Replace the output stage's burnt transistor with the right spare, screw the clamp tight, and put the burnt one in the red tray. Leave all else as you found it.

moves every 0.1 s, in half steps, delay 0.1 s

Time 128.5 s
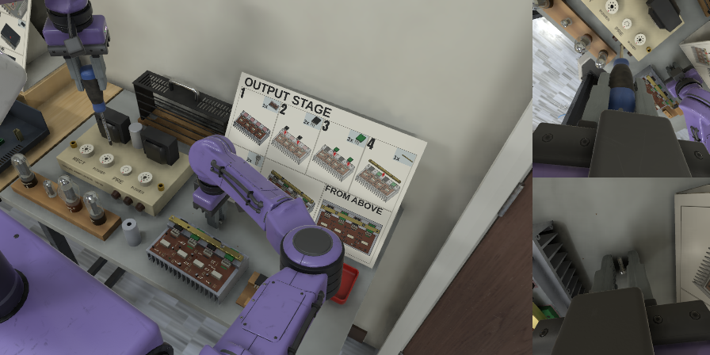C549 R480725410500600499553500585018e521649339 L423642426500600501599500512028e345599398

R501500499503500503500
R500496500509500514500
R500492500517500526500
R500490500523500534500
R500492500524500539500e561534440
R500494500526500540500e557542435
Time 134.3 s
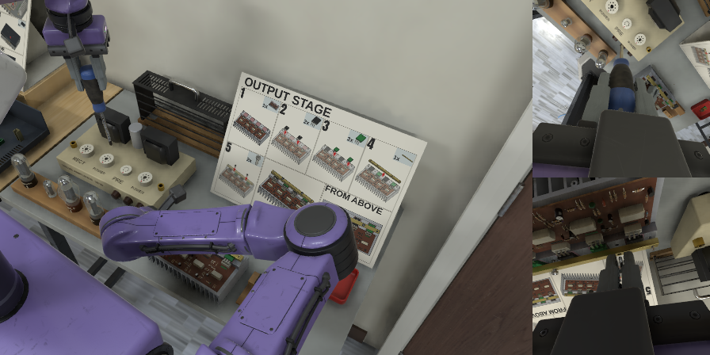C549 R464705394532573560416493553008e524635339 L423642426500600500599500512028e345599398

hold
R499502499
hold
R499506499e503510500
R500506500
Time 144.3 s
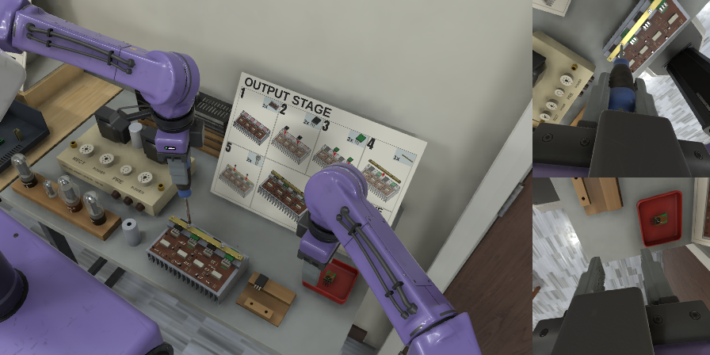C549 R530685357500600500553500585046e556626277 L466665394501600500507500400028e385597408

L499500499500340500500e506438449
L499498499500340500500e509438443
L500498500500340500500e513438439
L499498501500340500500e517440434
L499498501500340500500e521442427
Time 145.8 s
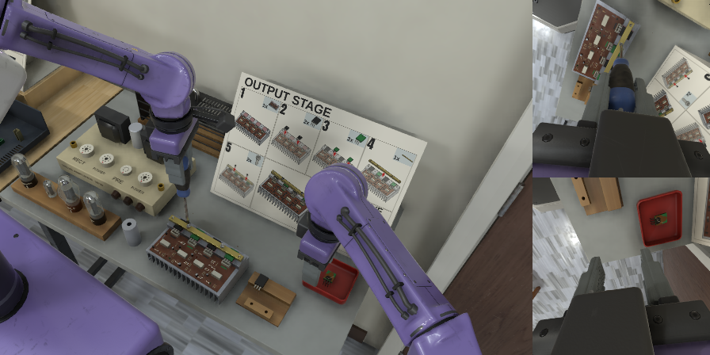C549 R530685357500600500553500585046e556626277 L467665393499600500525500597028e396569371

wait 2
L500500497500498500500
L500504494500496500500
L498510496
L500516497499506499500
L500514500499548499500
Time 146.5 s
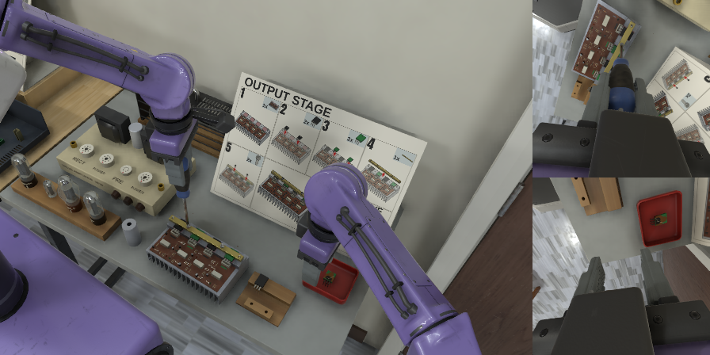C549 R530685357500600500553500585046e556626277 L466666393499600500523500597028e396569371

L500510500499596499500e477522560
L499508499497636500500e468534585
L499508501497654500500e463544596
L499506501497660500500e466550596
L499506501497662500500e468556593
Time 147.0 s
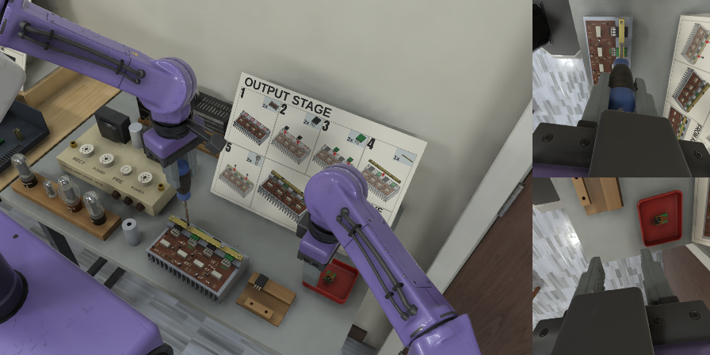C549 R530685357500600500553500585046e556627277 L466667392499600501575500566028e392572381

L500506503497662500500e474560587
L500506503497662500500e478564583
L500506503497662500500e482568576
L501506501497662500500e483568569
L500506500497662500500e487568561
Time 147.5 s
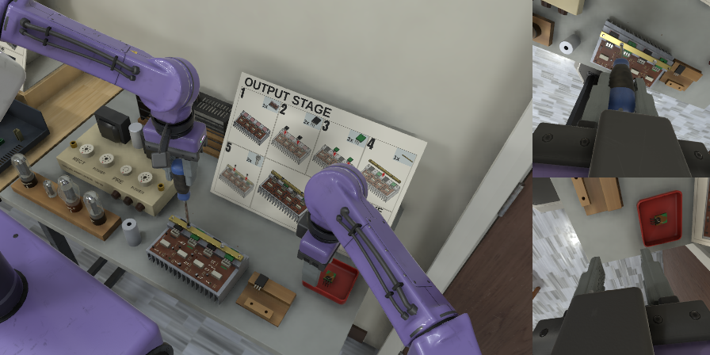C549 R530685357500600500553500585046e556626277 L465667393499600501592501462028e387583397

L500506500496662499500e490568558
L500506500496662499500e491568554
L500506500496662499500e493568548
L500506500496662499500e496570543
L500506500496662499500e497570538
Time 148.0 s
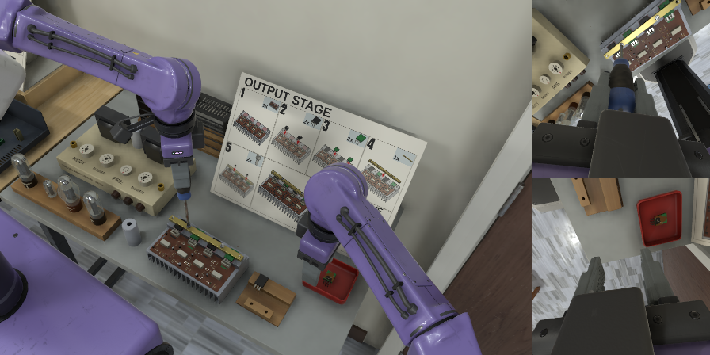C549 R530685357500600500553500585046e556626277 L465667394499600501506501400028e386596408

L500506497496662499500e497568535
L500506497496662499500e500568533
L500506497496664499500e500568530
L499506499496664499500e501568525
L499506499496662499500e502568524
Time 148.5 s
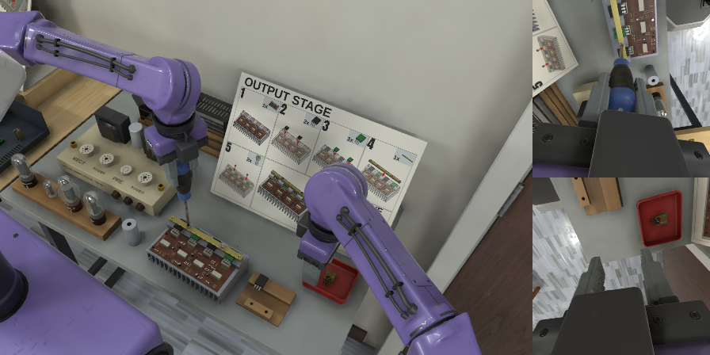C549 R530685357500600500553500585046e556626277 L466667394500600500413500451028e386608414

L497506497496662499500e504568520
L497506497497662500500e505568518
L499506499496662502500e508568515
L499506499496662502500e510568512
L499506499496662502500e509568511
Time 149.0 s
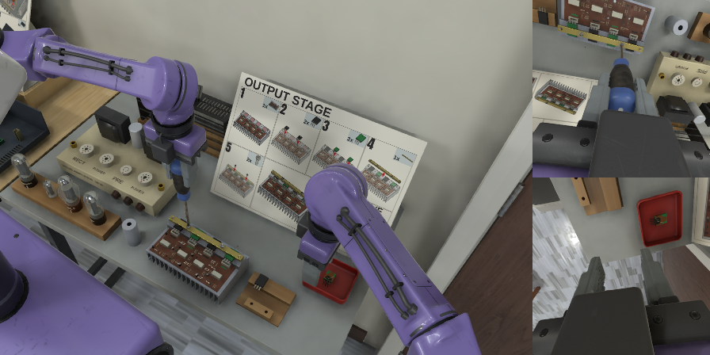C549 R530685357500600500553500585046e556627277 L467667394500600500418500557028e387620418

L499506499497662500500e512570508
L497506500497662500500e512570505
L499506501497664500500e516570504
L500506500497656500500e517570499
L500506500497614500500
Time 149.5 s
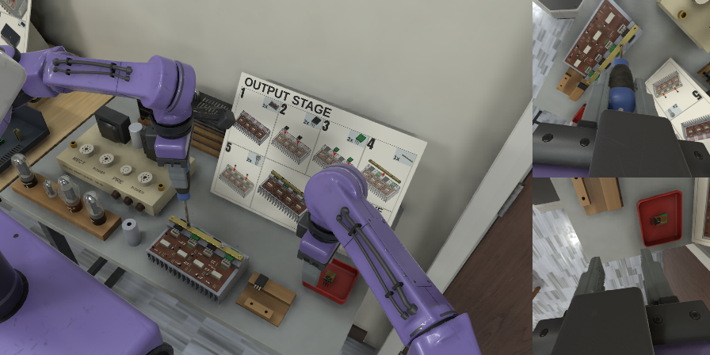C549 R530685357500600500553500585046e556627277 L467667393499600500514500599028e389633419

hold
L500506500499526499500
hold
hold
hold
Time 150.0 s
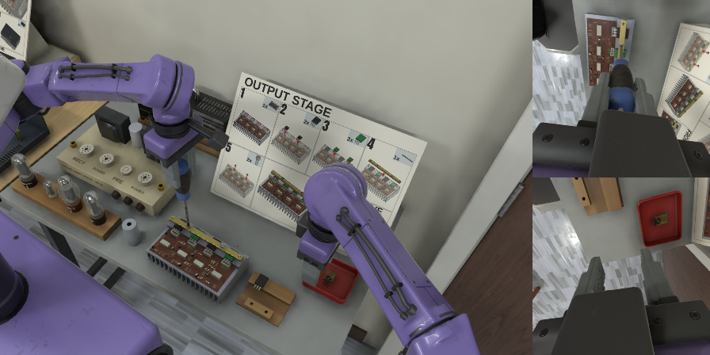C549 R530684357500600500553500585046e556627277 L466667393499600501560500580028e391639419

L501496499
L500486500497492500500
L500484500499450499500
L499486499499402499500
L500492497500364500500e484440499
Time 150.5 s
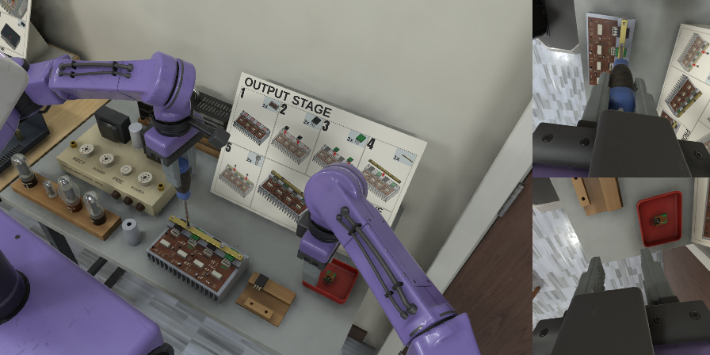C549 R530685357500600500553500585046e556627277 L466666393499600500555501583028e391637419

L499496499500348500500e484438496
L500498500501342501500e486438495
L501500501501340501500e487438493
L500500500500340500500e488436489
L500498500500340500500e487438488
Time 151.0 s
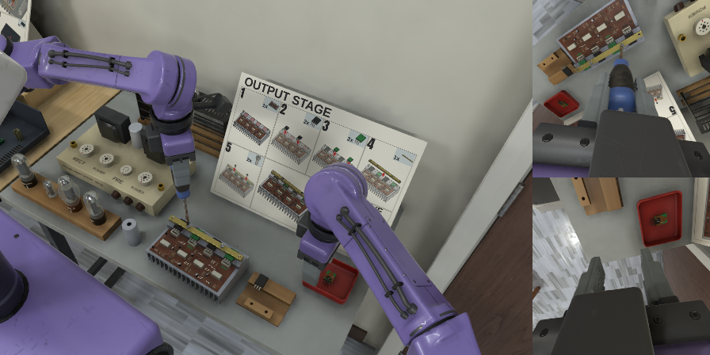C549 R530685357500600500553500585046e556627277 L467665393499600499459500591028e388625419

L500500500500340500500e489438485
L500498500500340500500e491438483
L501500501500340500500e494438480
L500500500501340501500e493440478
L500500500501340501500e496440475
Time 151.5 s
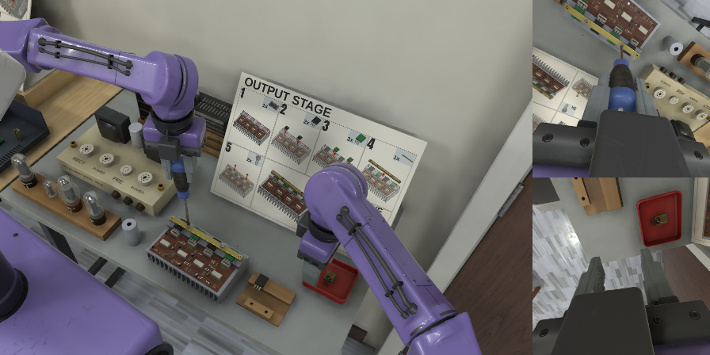C549 R530685357500600500553500585046e556626277 L467666394500600499400500504028e385612416

L500498500500340500500e496440472
L500498500500340500500e496438469
L500498500500340500500e499438466
L499498501499340501500e501438463
L499498501499340501500e503438459
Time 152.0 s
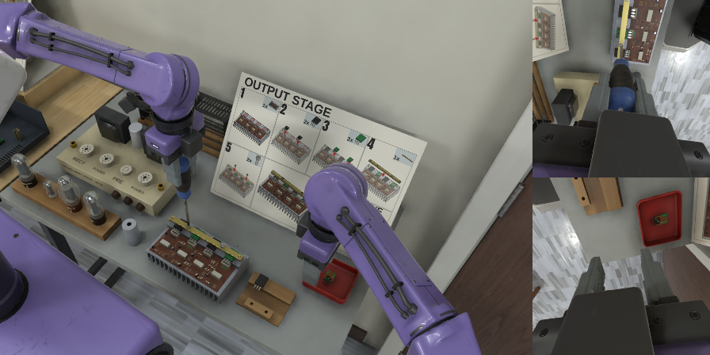C549 R530685357500600500553500585046e556626277 L466666394501600500452500412028e385600410

L499498501500338500500e502438456
L499498501501340501500e505438450
L500498500501340501500e509438446
L500498500501340501500e512438440
L500498500500340500500e514438434
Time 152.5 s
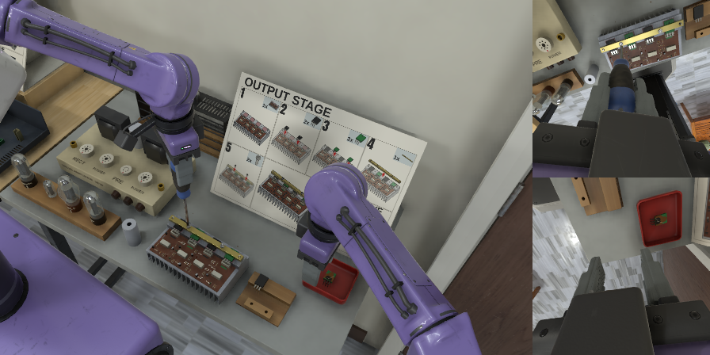C549 R530685357500600500553500585046e556626277 L465666393500600500558500418028e385587401

L499500501500340500500e517440429
L499500501500340500500e521442424
L497500500501340501500e526446418
L499498501501340501500e531452414
L500498500501340501500e533458411
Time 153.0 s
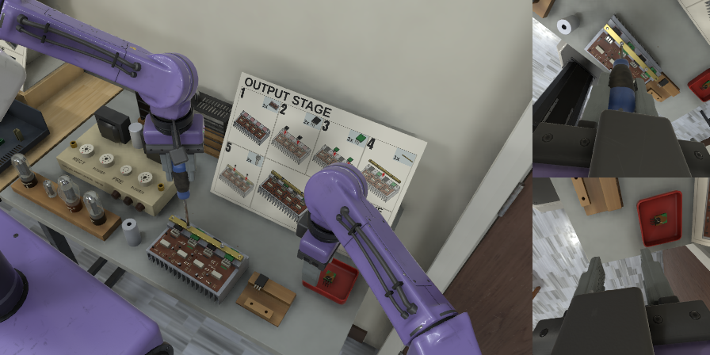C549 R530685357500600500553500585046e556626277 L466666393499600500599501516028e389576387

L500498500501340501500e537464409
L500498500503348500500e538470412
L500498500503390500500
L500500500501438499500
L500500500500476500500
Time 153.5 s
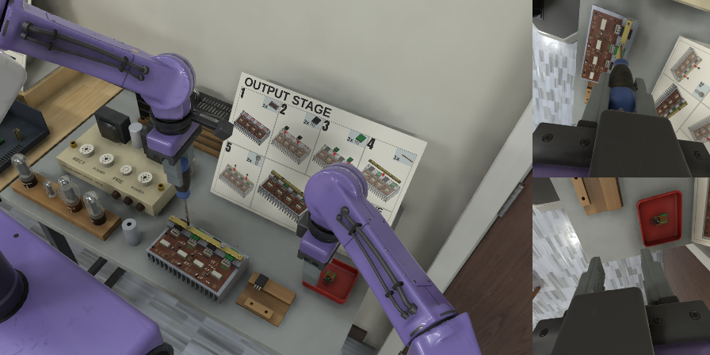C549 R530685357500600500553500585046e556626277 L466666393499600500535501594028e397568370

L499500501
hold
hold
L500500500
L500502503
L500508503500498500500
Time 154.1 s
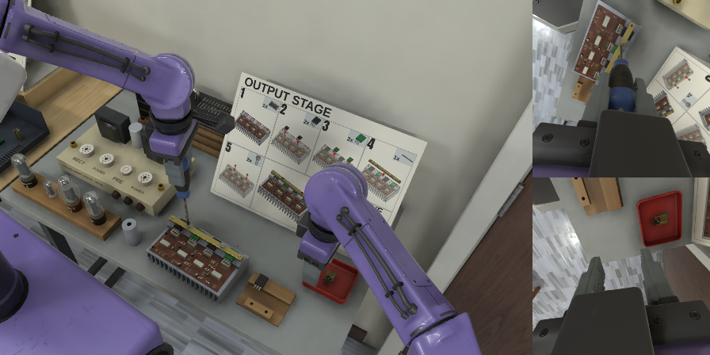C549 R530685357500600500553500585046e556626277 L466666393499600500525501597028e397568368

L500514503500506500500
L499512501500548500500
L499508499500598500500e478516556
L499506501500636500500e466526578
L500506503500654500500e461536592
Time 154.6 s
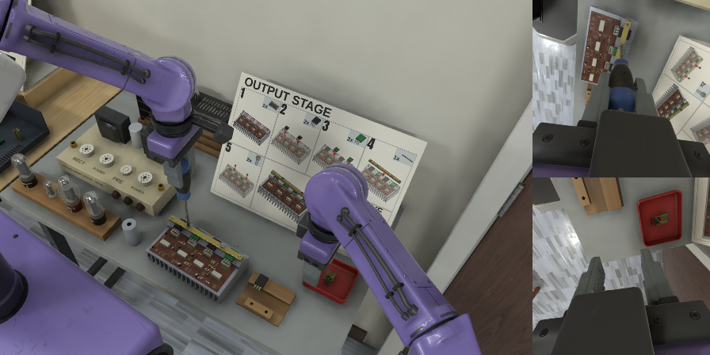C549 R530684357500600500553500585046e556626277 L466667393499600501552500585028e397569372

L499504504497660500500e461544595
L500504503497662500500e464550592
L500504503497662500500e468556588
L499504501499660499500e472560583
L499504501497660500500e473564579
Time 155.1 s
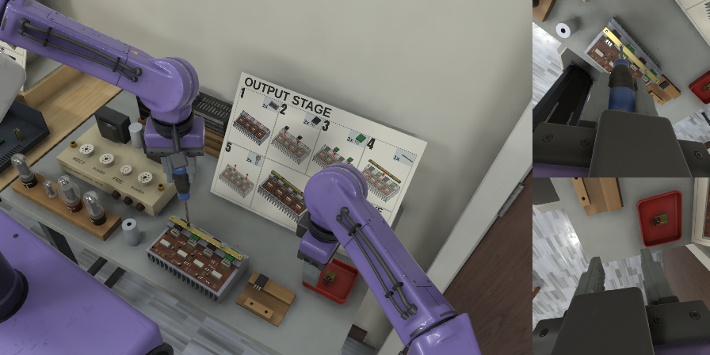C549 R530685357500600500553500585046e556627277 L466667393499600502600501493028e390577389

L499504501497662500500e479566573
L500504500497662500500e484568567
L500504500497662500500e488568560
L500504500499662499500e491568554
L499504499499662499500e493568548
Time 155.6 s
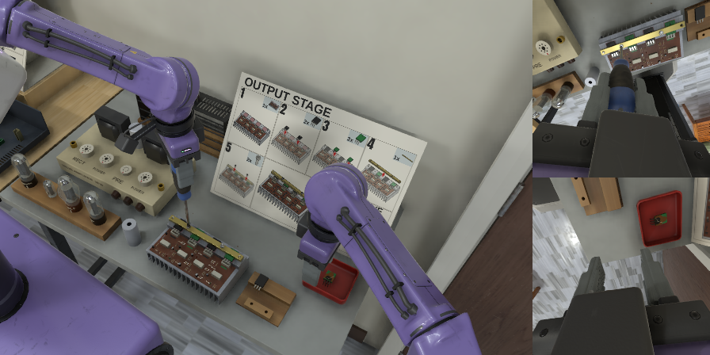C549 R530685357500600500553500585046e556626277 L465667394501600501537500407028e385589403

L499504499500662500500e496566545
L500504500500660500500e499566540
L499504501499660501500e501566537
L499504501499662501500e503564532
L497504500500662500500e503564530
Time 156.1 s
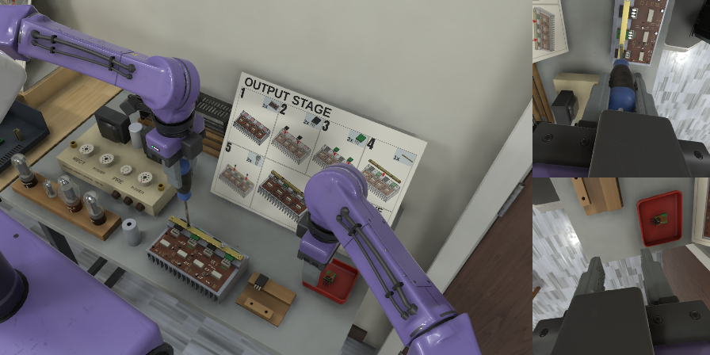C549 R530685357500600500553500585046e556627277 L466667394501600499434500425028e385602411

L497504500499662499500e504562525
L497504500499662499500e504562522
L499504501500662500500e506562520
L499504501500662500500e508564518
L499504501501662499500e508564515
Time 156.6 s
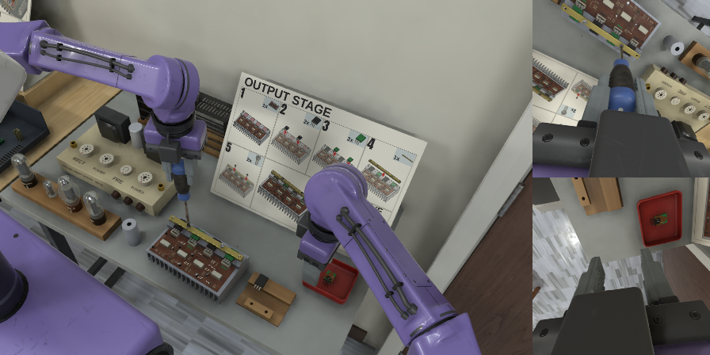C549 R530685357500600500553500585046e556626277 L467667394499600499404500527028e386614416

L499504501500662497500e506564514
L499504501500662497500e508566512
L499504501499662499500e510566509
L500504503499662499500e513568507
L501504501499662499500e513566504
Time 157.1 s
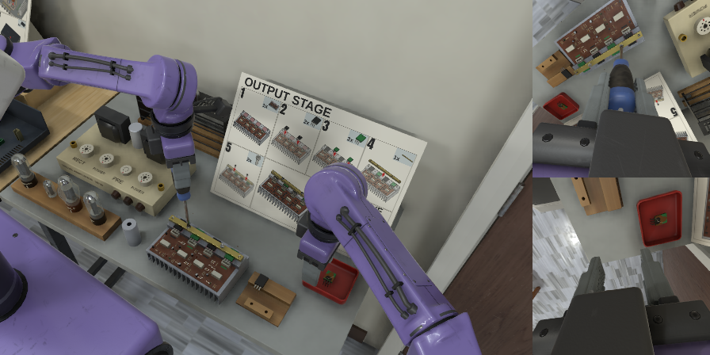C549 R530685357500600500553500585046e556626277 L467667393499600499482500598028e388626419

L500506500499654499500e513566504
L500506500500612497500
L500504500500564497500
hold
L500504500499508499500
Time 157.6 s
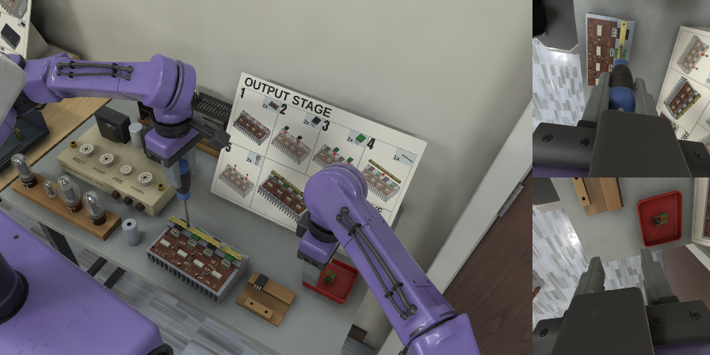C549 R530684357500600500553500585046e556627277 L466667393499600501559500581028e390636419

hold
hold
L500494500
L500484500499492499500
L501482499499450499500
L501486499500402500500e490454499
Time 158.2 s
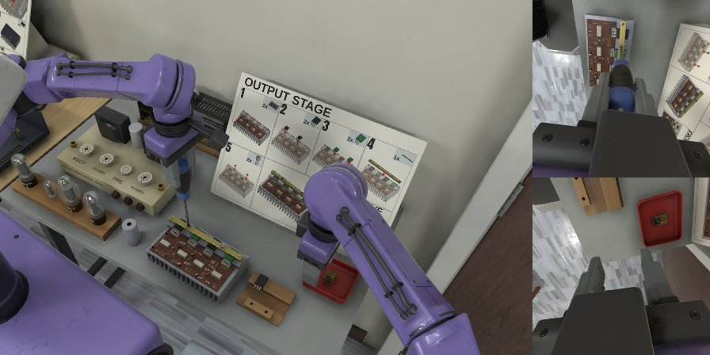C549 R530685357500600500553500585046e556627277 L466667393499600500560501580028e390636419

L500494497500364500500e487442496
L500498500500348500500e486440495
L500498500500342500500e486436492
L500498500500340500500e487436491
L500498500501340501500e490438488
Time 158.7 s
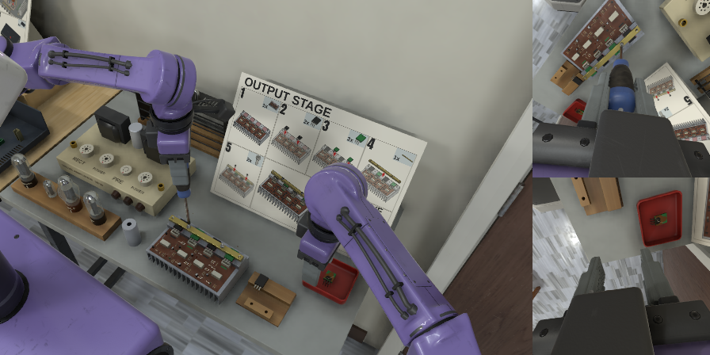C549 R530684357500600500553500585046e556627277 L467665393499600499480501598028e387625419

L500498500501340501500e491438486
L500500500500340500500e491438483
L500498500500340500500e491438481
L500500500500340500500e492440479
L500498500500340500500e495440476
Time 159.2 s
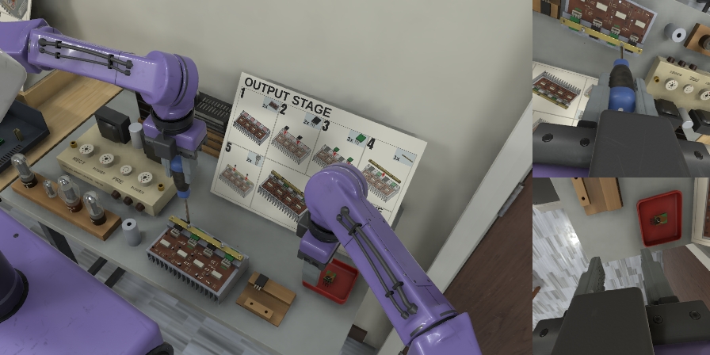C549 R530685357500600500553500585046e556626277 L467665394500600499403500526028e385613416

L500500500500340500500e498440473
L500500500499340501500e497438470
L500500500499340501500e500438467
L500498503500340500500e501438463
L499498501501340501500e501438460
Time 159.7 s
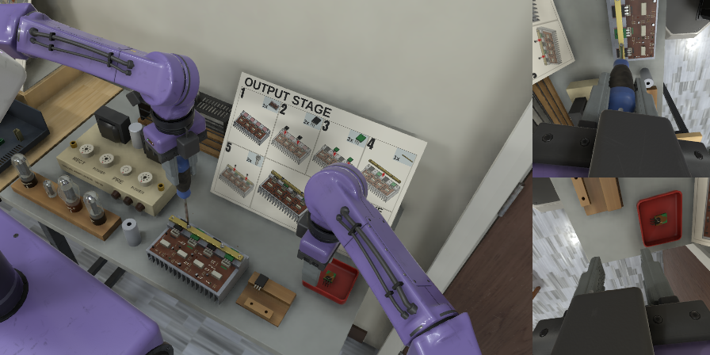C549 R530685357500600500553500585046e556626277 L466666394501600499434500425028e384601411

L499498501501340501500e504438455
L500498500500338500500e507438452
L500498500500338500500e509438446
L500500500500340500500e512438443
L499500501500340500500e514440437
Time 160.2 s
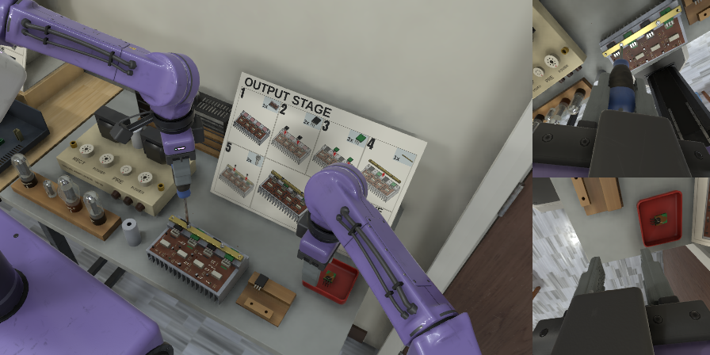C549 R530685357500600500553500585046e556626277 L465666394501600500539500408028e385588402

L499500501500340500500e517440431
L499498501500340500500e522442426
L499498501500340500500e525446420
L500498500501340501500e529450415
L499498499501340501500e535456412
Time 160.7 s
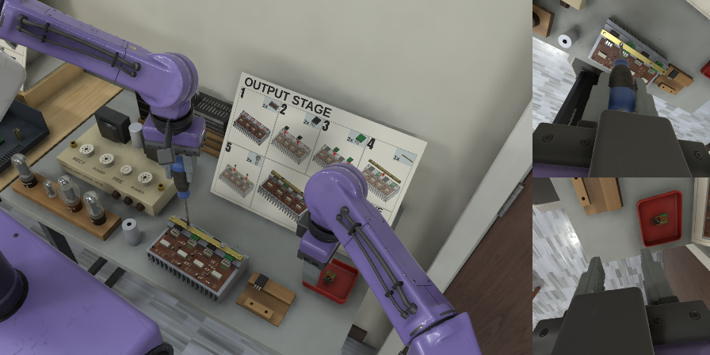C549 R530685357500600500553500585046e556626277 L465666393500600500600500494028e389576388

L500498500501340501500e537462409
L500498500500340500500e539468408
L500498500500348500500e540476412
L500498500501390499500e530484435
L499498501501438501500
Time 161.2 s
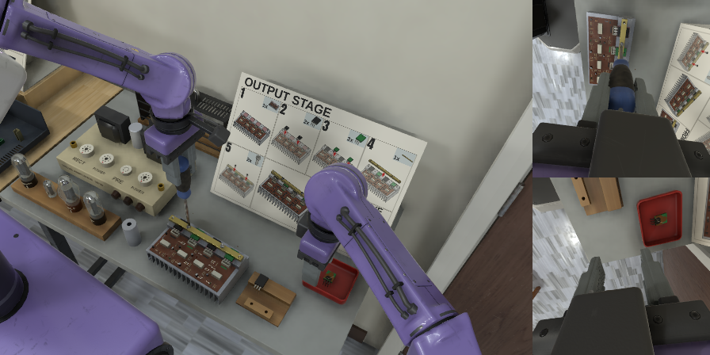C549 R530685357500600500553500585046e556626277 L466666393499600499550501587028e397569370

hold
L499500501
hold
hold
hold
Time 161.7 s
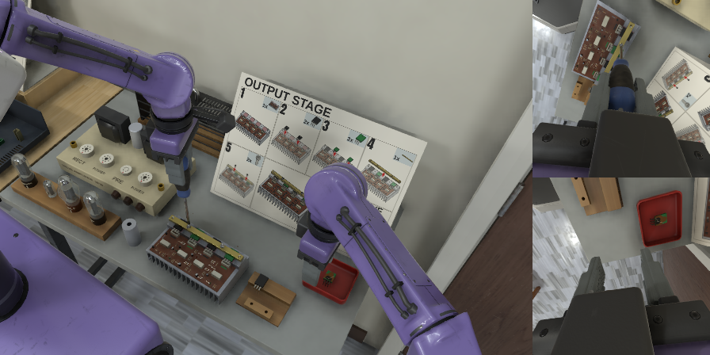C549 R530685357500600500553500585046e556626277 L466666393499600500524501597028e399568366

hold
L499500499
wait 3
L500508500
L500514500501508501500
L500516500500550503500
L500510500500598500500e478514556
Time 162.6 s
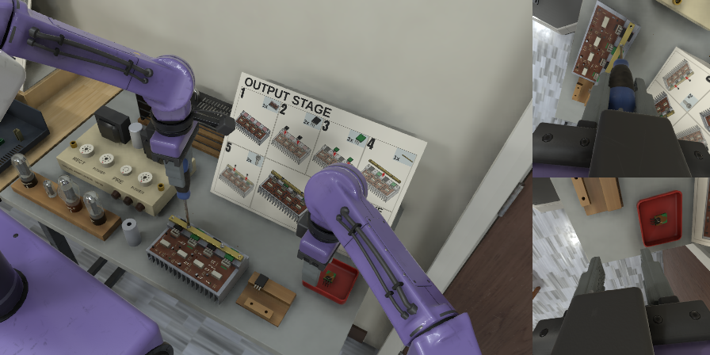C549 R530685357500600500553500585046e556626277 L466667393498600500527500596028e400568366

L500506500500636500500e464522581
L499506501497654500500e457530594
L500504503497658500500e459538595
L500504503497660500500e461546595
L500504503497660500500e464552592
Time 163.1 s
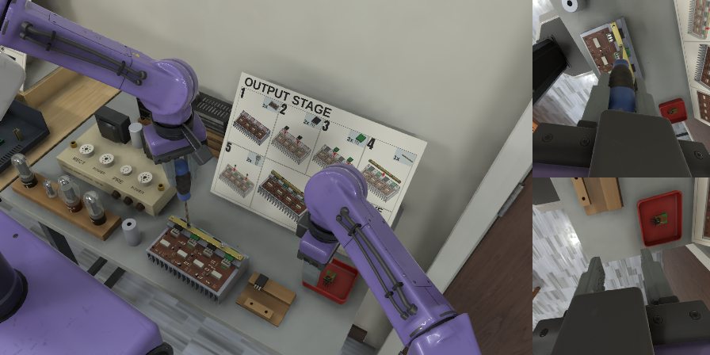C549 R530685357500600500553500585046e556626277 L466667393499600502593500536028e394572379

L501504501497660500500e467556589
L500504500497662500500e471562585
L499504501497662500500e475566580
L499504501497662500500e479568573
L499504501497660500500e483568566
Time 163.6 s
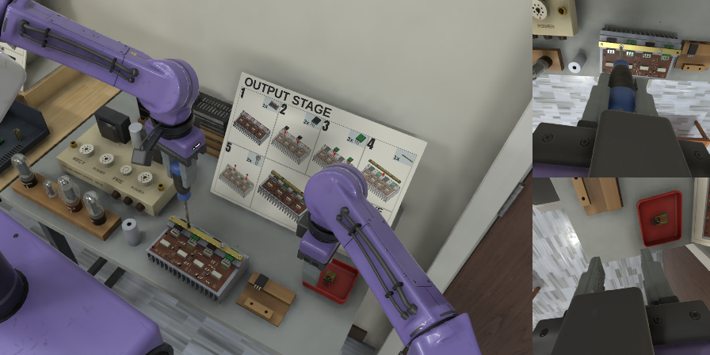C549 R530685357500600500553500585046e556626277 L465668393501600502573501432028e387582396

L500504500497660500500e488568560
L500504500497660500500e492568553
L500504500499662501500e496568548
L499504499499662501500e498568544
L499504499500662500500e499566540
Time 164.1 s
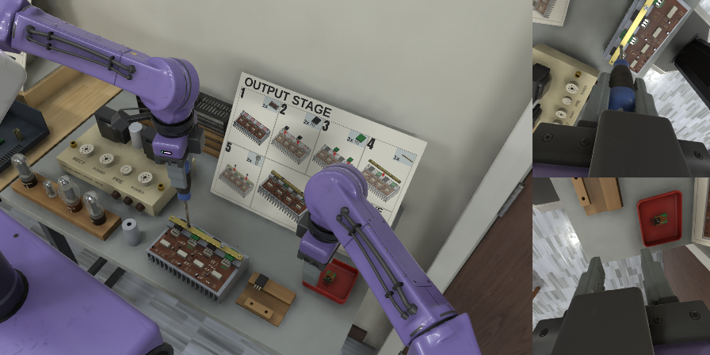C549 R530685357500600500553500585046e556627277 L466668394501600500471500404028e385595407

L497504500500660500500e500564535
L497504500499660499500e501564531
L499504501500660500500e502564527
L499504501500662500500e504562525
L499504501500662500500e507562522
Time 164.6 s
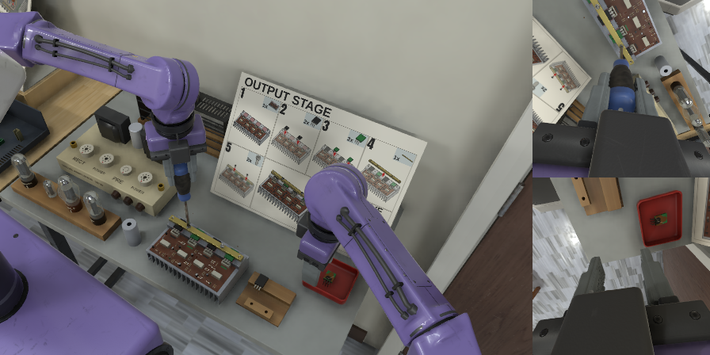C549 R530685357500600500553500585046e556626277 L466668394500600499401500483028e385607414

L499504501500662497500e505562521
L499504501500662497500e505564518
L500504503500660497500e505566515
L500504503500660497500e508566512
L501504501499660499500e509568511
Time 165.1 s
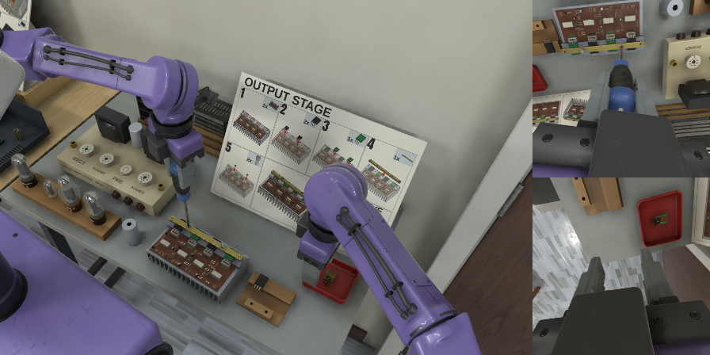C549 R530685357500600500553500585046e556626277 L467668393499600499441500581028e386619418

L501504501500662497500e510568509
L501504501498662496500e510570507
L501504501497654497500e509568505
L501504501497612497500
L503504500499564499500
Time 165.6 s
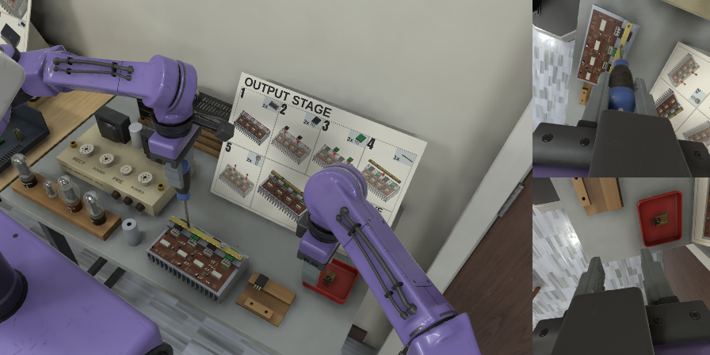C549 R530685357500600500553500585046e556626277 L466668393498600500545501589028e389631419

hold
hold
hold
hold
L501494499
L501484499499492499500
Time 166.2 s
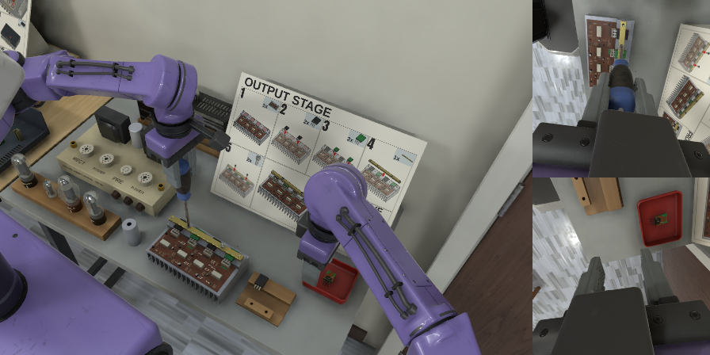C549 R530685357500600500553500585046e556626277 L466668393498600500560501580028e390634419

L504480496500454497500
L507480493500408497500
L509486490500372500500e497440494
L512488490500354500500e500436492
L514492491500350500500e502438489
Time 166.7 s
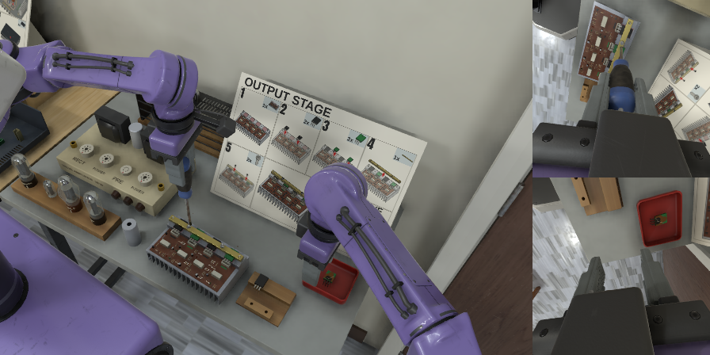C549 R530685357500600500553500585046e556626277 L467665392499600500526501597028e389627419

L515492492500348500500e502434486
L515494492500348500500e504434481
L515494489500348500500e505434480
L515494489500348500500e508434477
L514494491500348500500e507434474
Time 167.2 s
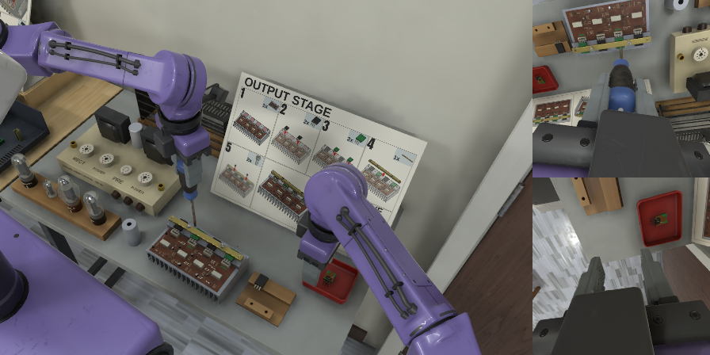C549 R530685357500600500553500585046e556627277 L471664391499600498429501571028e390615416

L515496492500348500500e510434471
L514498491501348501500e511434467
L515498489501348501500e514436464
L515498489501348501500e515436460
L517498491500348500500e515436457
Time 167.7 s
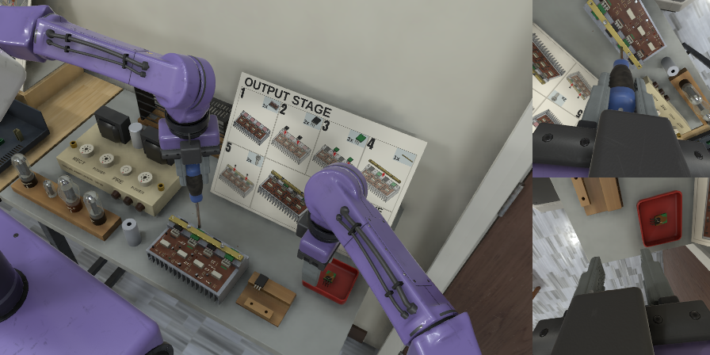C549 R530685357500600500553500585046e556626277 L473663390500600499404500473028e392601410

L515498492500348500500e515436451
L515498492500348500500e516438447
L515498492500348500500e518438443
L515496492500348500500e520440440
L515496492500348500500e523442434
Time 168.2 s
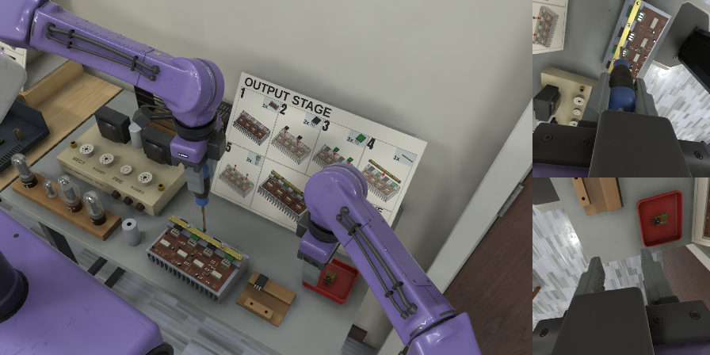C549 R530685357500600500553500585046e556627277 L475663388501600500476500403028e395589401

L514498491500348500500e524444430
L514498491501348501500e527448424
L514498491501348501500e528452420
L514500491500348500500e531458417
L514500491500348500500e532464415
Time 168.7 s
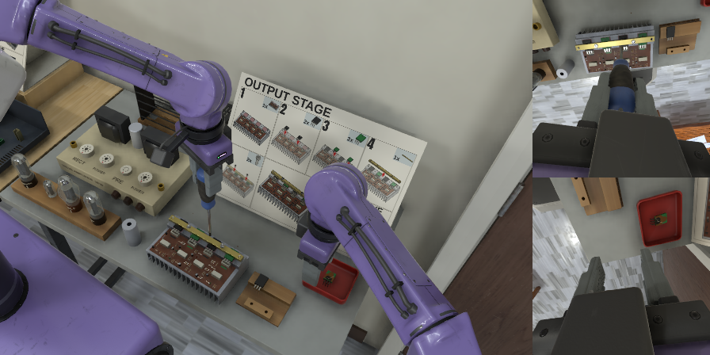C549 R530685357500600500553500585046e556626277 L478663385500600500573500432028e401578386

L514502491500348500500e533470414
L514502491501348501500e536476411
L514502491501348501500e535482418
L514504491501348501500e530490432
L512506492501348499500e530494435
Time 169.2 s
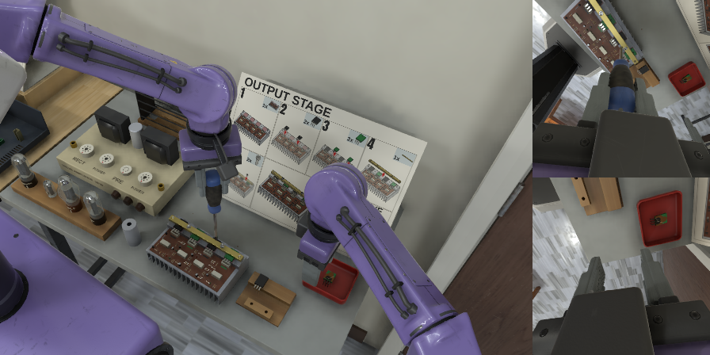C549 R530685357500600500553500585046e556626277 L482663383499600500595501530028e408572369

L512508492501348499500e533498429
L512506492500356500500e535502426
L510504493500396500500e526504445
L506502497500442500500
L501500499
